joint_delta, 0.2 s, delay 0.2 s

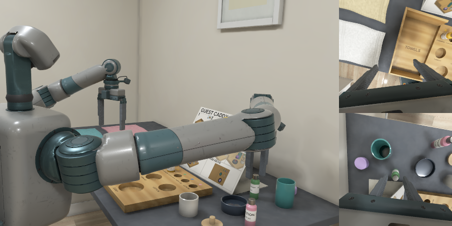R joints 102 40 -99 66 -81 93 -41, 733 -375 896, 0 0 -100, -92 39 0, 54. L joints 94 42 -67 96 96 -115 56, 608 268 994, 0 0 -100, 0 -100 0, 128. Torso joints 556. Base. Camera -366 -827 1324, 77 61 -18, 62 -78 3

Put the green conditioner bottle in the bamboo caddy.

R467509497520486465510500
